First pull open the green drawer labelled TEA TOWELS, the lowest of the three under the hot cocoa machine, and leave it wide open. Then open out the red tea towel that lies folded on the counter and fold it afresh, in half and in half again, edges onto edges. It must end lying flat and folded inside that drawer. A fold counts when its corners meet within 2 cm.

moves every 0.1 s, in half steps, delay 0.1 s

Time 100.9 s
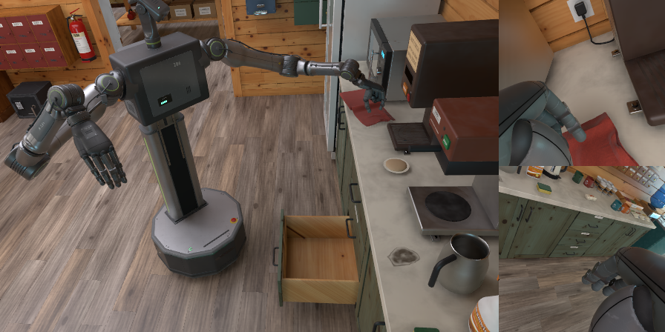C539 R376671472500600500563500423114t518487647i525624648m505625649r485625645l467623622e295673496 L631748654506599486401505489024t518473648i518415649m507448588r488452578l474453571e531707709

L513494495538572499500
L519496490537572491500
L524502485535570483500
L527506483534570475500
L529508480533570469500
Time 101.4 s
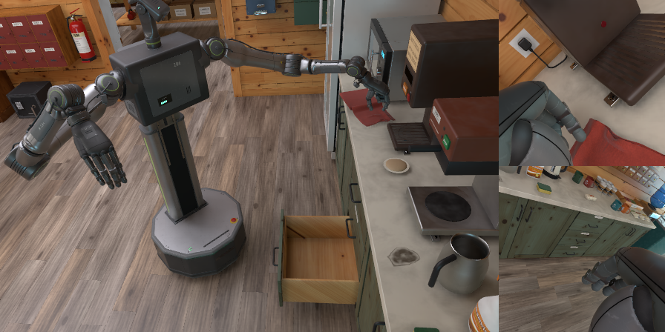C539 R376671472500600500563500423114t518487647i525624648m505625649r485625645l467623622e295673496 L635748653510599508407506537024t518473648i518415649m507448588r488452578l474453571e533705704

L531508480532568467500
L531508482530568466500
L531510482530568466500
L530510484530566466500
L530510484529564468500
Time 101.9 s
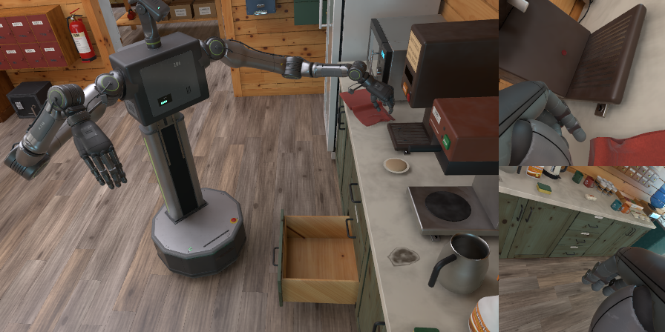C539 R376671472500600500563500423114t518487647i525624648m505625649r485625645l467623622e295673496 L643750650537591518436511576024t518473648i518415649m507448588r488452578l474453571e533707701

L530508486529562468500
L530508486527558470500
L526508487523552473500
L520506490520544478500
L515504493515534483500
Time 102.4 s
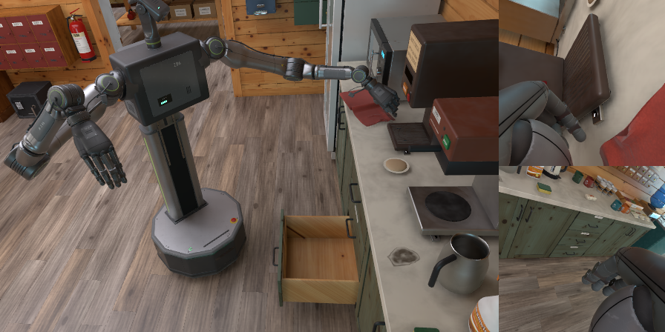C539 R376671472500600500563500423114t518487647i525624648m505625649r485625645l467623622e295673496 L650752647559580514470505595024t518473648i518415649m507448588r488452578l474453571e535706695

hold
hold
hold
hold
hold
hold
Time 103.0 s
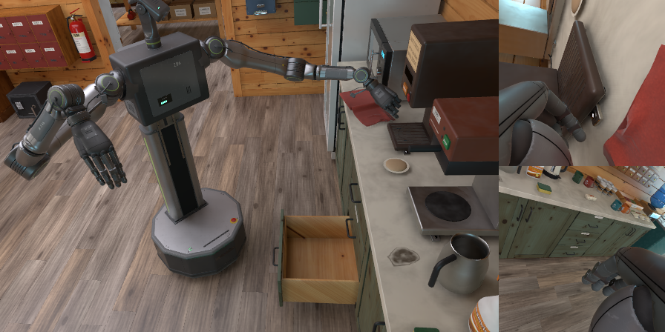C539 R376671472500600500563500423114t518487647i525624648m505625649r485625645l467623622e295673496 L651752646563577512479502598024t518473648i518415649m507448588r488452578l474453571e535705693

hold
L496496501
hold
hold
L496496501
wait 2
L494510501
L494522503
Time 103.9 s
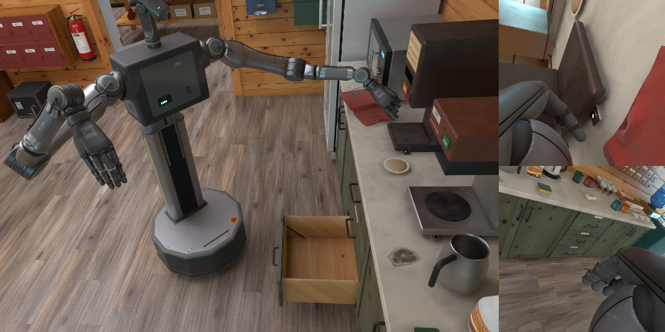C539 R376671472500600500563500423114t518487647i525624648m505625649r485625645l467623622e295673496 L651752646563577512479502598024t518473648i518415649m507448588r488452578l474453571e535705693

L494530503
L496526503
L496520501
L496516501
L496510501
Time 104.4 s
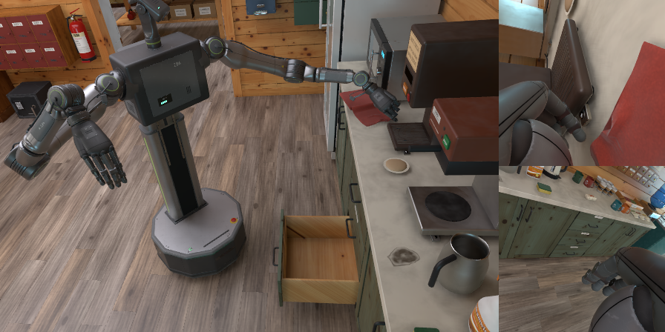C539 R376671472500600500563500423114t518487647i525624648m505625649r485625645l467623622e295673496 L651758647563577512479502598024t518473648i518415649m507448588r488452578l474453571e535707692

hold
hold
hold
L496476503t501499500i500501500
L493456507t501496499i500503499m500500499l501500499
L484442534499496504500t500499500i499501500m501500500l501500500
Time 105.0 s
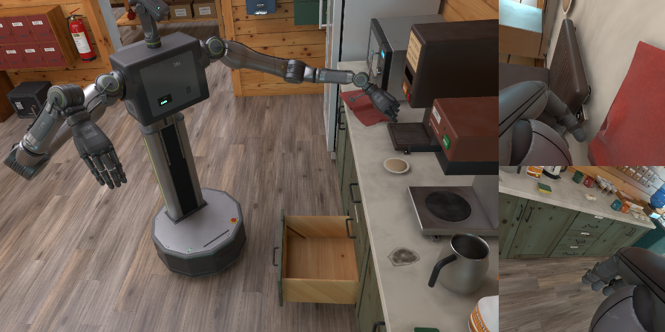C539 R376671471500600500563500423114t518487647i525624648m505625649r485625645l467623622e295673496 L651757647563577512479502598022t518472648i518416649m507448588r488452578l475453571e535707693

L469444563497494507500t500497500i500502500m500500499
L452454599498490511500t500494499i500506499m500500497r500500497l500500498
L438462624499488515500t500501500i500500501m500500501r500500501l500501500
L431470639497486519500i500498500m500500502r500500501
L429472648497484519500l500500501
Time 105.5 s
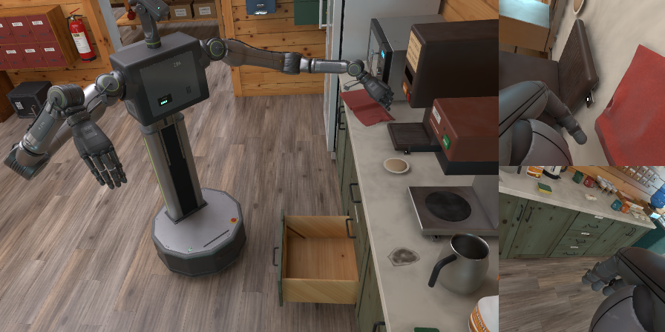C539 R376671472500600500563500423114t518487647i525624648m505625649r485625645l467623622e295673496 L643748664557581515473501596019t518470648i518417649m508448588r488452578l475454571e530703716

L431480652500482522500
L436484653503480524500
L442492656503476526500
L447498657505474528500
L450502656506472529500
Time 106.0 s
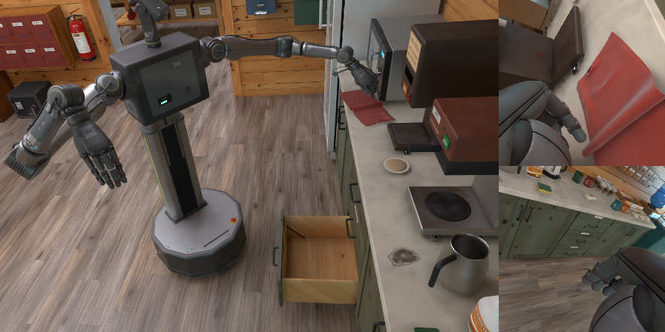C539 R376671472500600500563500423114t518487647i525624648m505625649r485625645l467623622e295673496 L630747694542588523460495591022t518472648i518416649m508448589r488452579l475453571e523688739

L454504651508474529500
L460508634507476525500
L466512610506480521500
L476518576503486514500
L483524548502490510500
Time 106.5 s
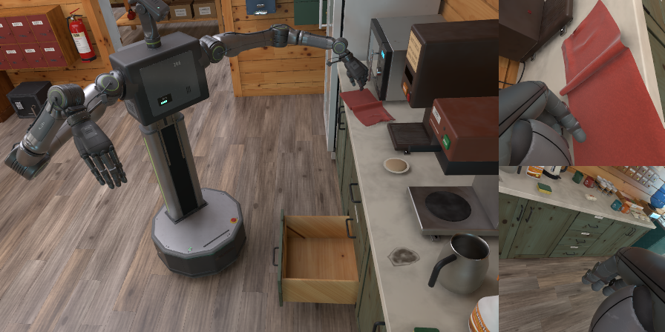C539 R376671472500600500563500423114t518487647i525624648m505625649r485625645l467623622e295673496 L622749718523592531448485584022t518472648i518416649m508448589r488452579l475453571e519679747

L489532527
L492536512
L497536505
L496534503
L496526513
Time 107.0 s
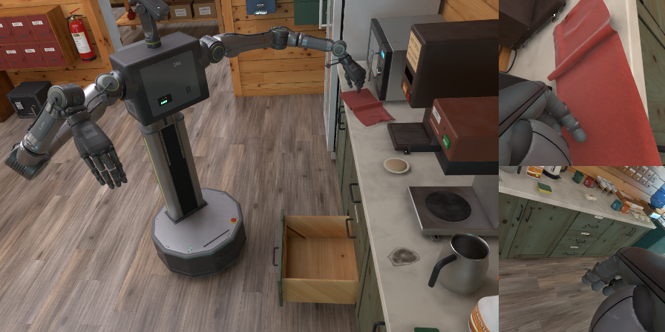C539 R376671472500600500563500423114t518487647i525624648m505625649r485625645l467623622e295673496 L621755722520593531447484583022t518472648i518416649m508448589r488452579l475453571e519682747

L496512521
L496504531
L495504540
L496504544i499500501
L496502542
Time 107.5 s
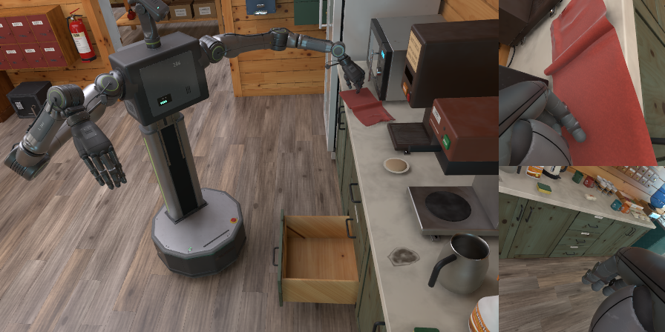C539 R376671471500600500563500423114t518487647i525624648m505625649r485625645l467623622e295673496 L621757726521593531447484583022t518472648i518416649m508448589r488452579l475453571e518684747

L496484533502500500500
L499468525504502497500
L505464517504506487500i500502500
L513470514503512475500
L517484515504516467500
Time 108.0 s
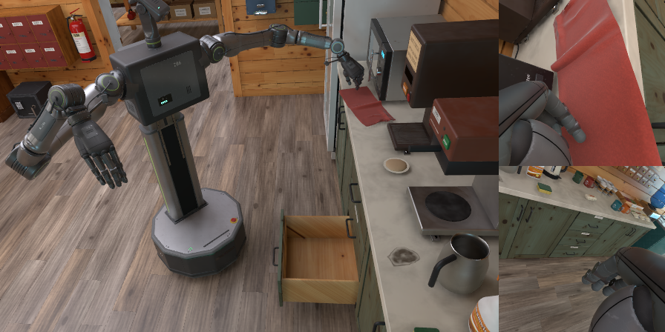C539 R376671472500600500563500423114t518487647i525624648m505625649r485625645l467623622e295673496 L622754731526591532448485584022t518472648i517416650m508448588r488452579l475453571e517679751

L522496518503518461500i500500499
L524504520505518460500
L524508520505518460500
L522506518505516462500
L518504517504514467500
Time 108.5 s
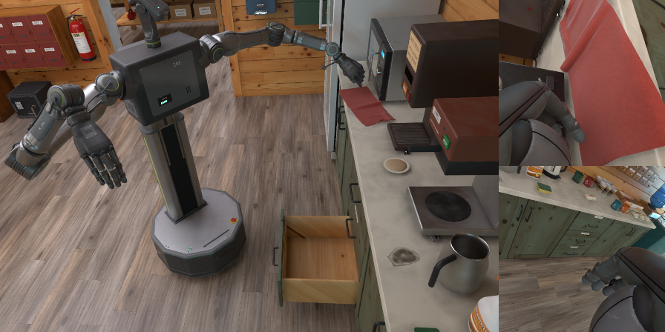C539 R376671472500600500563500423114t518487647i525624648m505625649r485625645l467623622e295673496 L628754734552580530456495590022t518472648i518416649m508448589r488452579l475453571e513680755

L510500512
L506500509502504487500
hold
hold
hold
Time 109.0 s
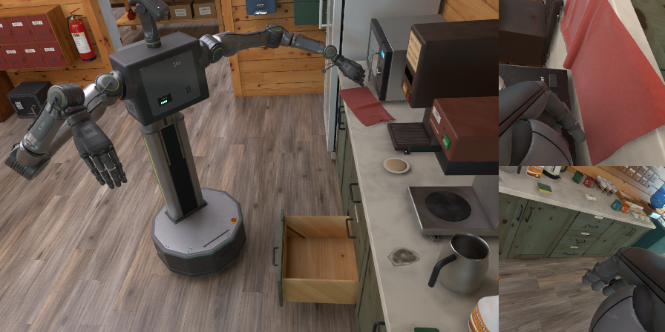C539 R376671472500600500563500423114t518487647i525624648m505625649r485625645l467623622e295673496 L630754736560575529459498591022t518472648i518416649m508448589r488452579l475453571e511682755

hold
L502508500498502498500
L508522500
L510530498
L506528499
L502518500
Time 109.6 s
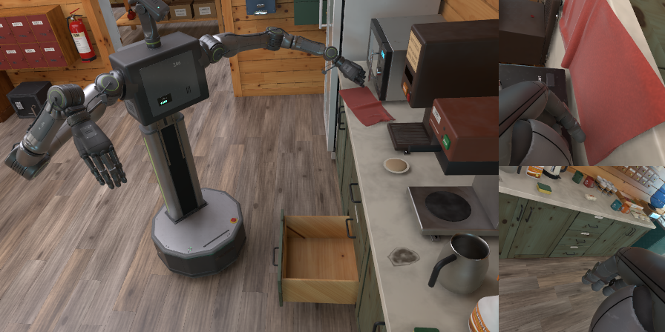C539 R376671472500600500563500423114t518487647i525624648m505625649r485625645l467623622e295673496 L632757736561575527460499592022t518472648i518416649m508448589r488452579l475453571e512688753

hold
hold
hold
Lt501497500i501502500m500500499
Lt501493499i501506499m500500496r500500497l500500497
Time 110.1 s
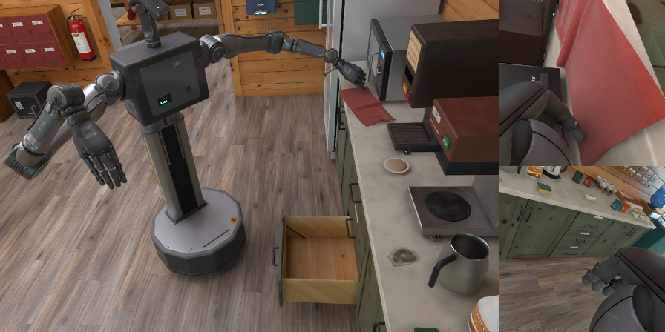C539 R376671472500600500563500423114t518487647i525624648m505625649r485625645l467623622e295673496 L632759735561574527460499592022t517472648i517416649m508448589r488452579l475453571e512689752

Lt501492499i501507499r500500496l501500497
Lt501495499i501505499m500500496l501499497
Li500502500m500500496r500500497l501499497
Li500502500m500500496r500500497
Lt501496499i501506499m500500496r500500497l500500497
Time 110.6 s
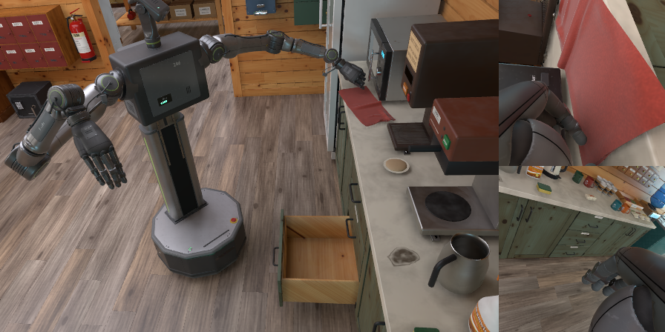C539 R376671472500600500563500423114t518487647i525624648m505625649r485625645l467623622e295673496 L632759735561574527460499592012t518465647i518421648m508448582r488452574l475452566e512689752

Lt501494499i501508499m500500496r500499497l500500497
Lt501494499m500500496r500499497
Lt501495499i501505499r500499497l500499498
Lt500496500i501505499m500499498r499499497l500499498
Lt500496500m500499498
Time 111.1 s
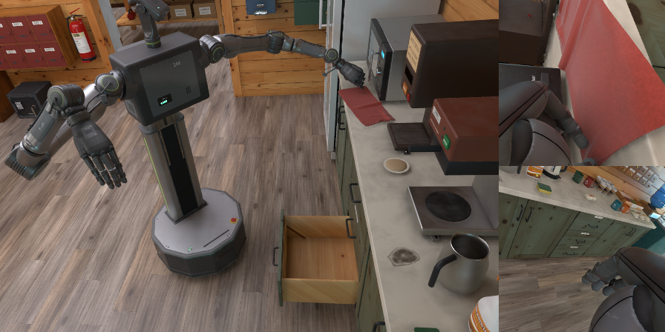C539 R376671472500600500563500423114t518487647i525624648m505625649r485625645l467623622e295673496 L632759735561574527460499592003t519459646i519427647m508448577r489451569l475452563e512689752

Li500504499m500499498r499499498l500499498
Lt500497499i500504499r500498499
Li500504499r500498499
Lt500498500
hold
Lt500499500i500503500
Lt500498500
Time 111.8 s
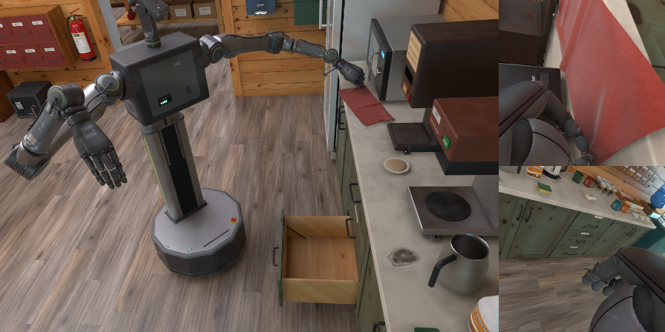C539 R376671472500600500563500423114t518487647i525624648m505625649r485625645l467623622e295673496 L632759735561574527460499592000t518453645i519432647m508447574r488449567l474451560e512689752

Lt500499500
Lt500501501i500501500
Lm500500502r500500501l501500501
Lt501497499i501505499
Lt501493498i501508498l500500501
Lm500499500r500500499
Li501507498
Lt500494498m500500499l500500499
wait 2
L496498503i501507498
L496492503
L494484503
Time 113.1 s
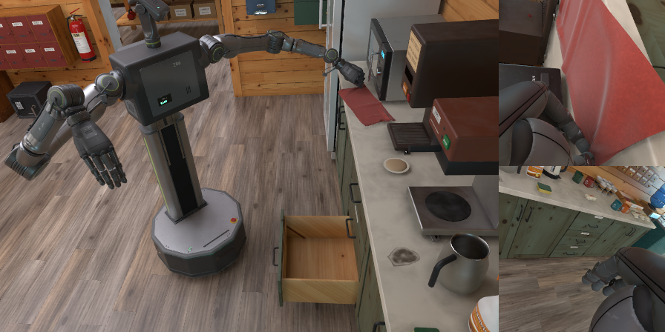C539 R376671472500600500563500423114t518487647i525624648m505625649r485625645l467623622e295673496 L632759735561574527460499592000t519452646i519435647m508447575r488449567l474451560e512689752

L494476501i501507497
L494470499t500497500i500504499
L491468498t500500501i500501500
L492470500m500500501r500500501l501500501
L494476501t500499500m500500502l501500502
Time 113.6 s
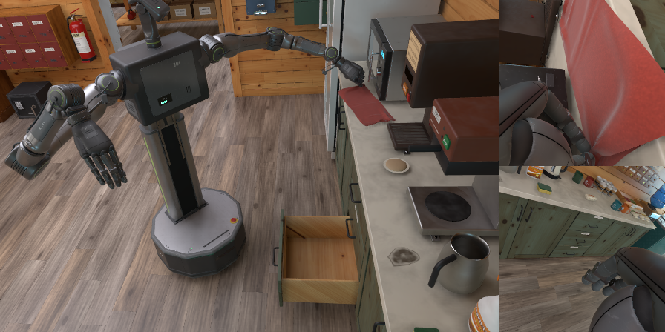C539 R376671472500600500563500423114t518487647i525624648m505625649r485625645l467623622e295673496 L631755735561574527460499592000t518452647i519434648m508447575r488449567l474451560e512684755

L496486501i500502500
Lr500500501
Lm499500501
Lt500498499i500503499
hold
hold
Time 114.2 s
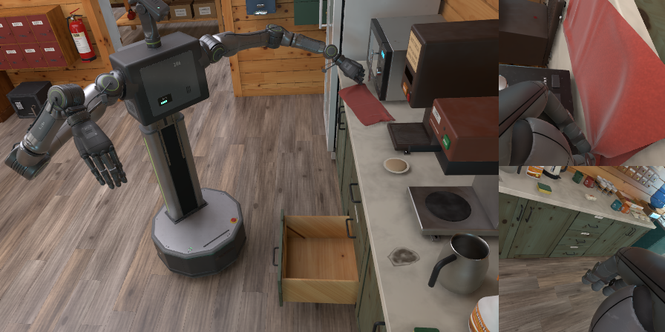C539 R376671472500600500563500423114t518487647i525624648m505625649r485625645l467623622e295673496 L631753735561574527460499592000t518452647i519435648m507447577r488449569l474451562e512683755

Ll501501500
R496498501
R496492501e506496499 Le501504496
R496482501e506488499 Le501504494
R496472501e506476499 L496498501e500504490
R496464501e506468499 Le500504488
R496456501e506460499 Le501504484
R496450501e506454499 Le501502482
